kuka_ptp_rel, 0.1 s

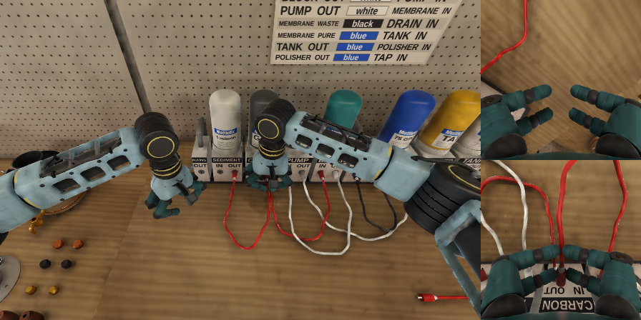R joints 74 23 -77 84 73 -95 -31, 514 -72 87, 2 -1 -100, 0 100 -1, 2, tips 19 -8 109, 19 9 109, -19 13 108, -19 -13 108. L joints 68 43 -71 109 76 -98 14, 446 148 97, 0 -1 -100, -67 74 -1, 22, tips 19 19 109, 19 -19 109, -19 -18 109, -19 19 109. Torso joints 708. Base. Head 0 45. Camera 136 1 570, 71 0 -71, 0 -100 0

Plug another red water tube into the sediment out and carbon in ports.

R: PTP_REL {A1 -0.05, A2 -0.55, A3 -0.03, A4 -0.58, A5 -0.20, A6 0.32, A7 -0.20}
R: GRIP(0.0)
L: PTP_REL {A1 -0.68, A2 1.44, A3 0.33, A4 2.01, A5 -0.20, A6 -0.05, A7 3.85}
